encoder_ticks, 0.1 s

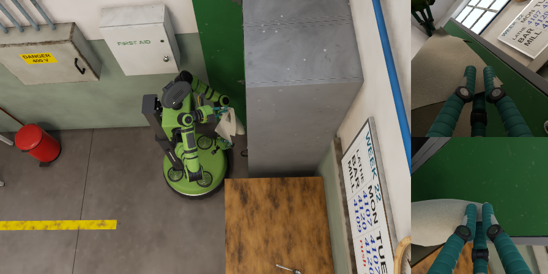R joints 145 54 -63 113 -74 89 -41, 342 -140 534, 82 41 -41, 36 19 91, 8. L joints 51 -6 -107 82 -108 -89 -111, 342 -181 195, 29 -30 91, 18 -91 -37, 12. Torso joints 691. Camera 445 -985 2159, -11 39 -91, 99 1 -12
3694,2659,1337,3335,1202,3066,1583,8,2629,1976,826,2979,818,1032,787,12,691

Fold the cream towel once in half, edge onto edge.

3694,2660,1337,3335,1202,3066,1582,5,2629,1976,826,2979,818,1032,787,12,691
